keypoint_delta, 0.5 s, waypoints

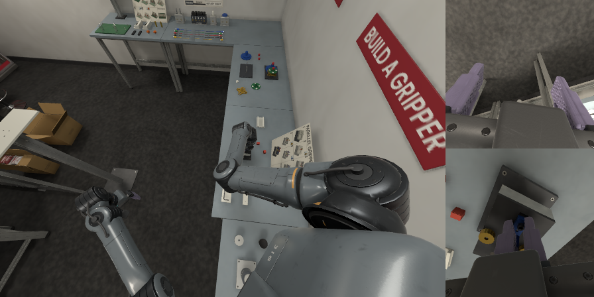R 148 876 444, 2 99 13, -85 8 -53, 15. L -440 735 74, 0 100 0, 64 0 77, 94. Base. Camera 1851, 0 89 45, 100 0 0

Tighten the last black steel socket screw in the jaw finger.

R501499498468498516530501483 L500500500 B500500500
